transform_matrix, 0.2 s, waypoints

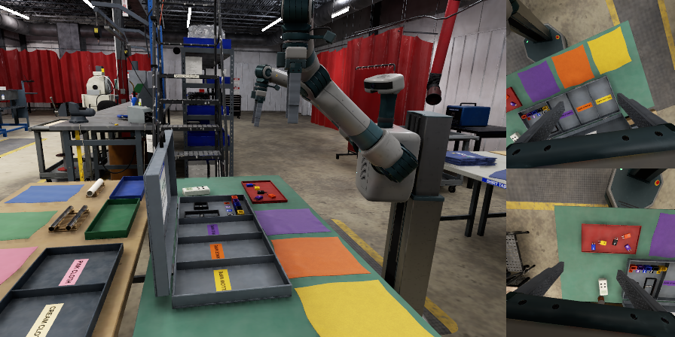R 609 -287 349, 14 2 -99, -14 99 0, 128. L 469 572 461, 1 0 -100, 0 100 0, 128. Base. Camera 518 1460 537, 5 -97 -24, -100 -6 2
right matrix: -0.980 -0.140 0.143 0.609 -0.139 0.990 0.017 -0.287 -0.144 -0.003 -0.990 0.349; gripper: 0.128
left matrix: -1.000 0.000 0.005 0.469 0.000 1.000 -0.005 0.572 -0.005 -0.005 -1.000 0.461; gripper: 0.128
base: 0.000 0.000 0.000

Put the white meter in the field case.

right matrix: -0.981 -0.140 0.138 0.612 -0.138 0.990 0.019 -0.292 -0.139 0.000 -0.990 0.344
left matrix: -1.000 0.001 0.001 0.473 0.001 1.000 -0.002 0.567 -0.001 -0.002 -1.000 0.461
base: 0.036 -0.002 0.060
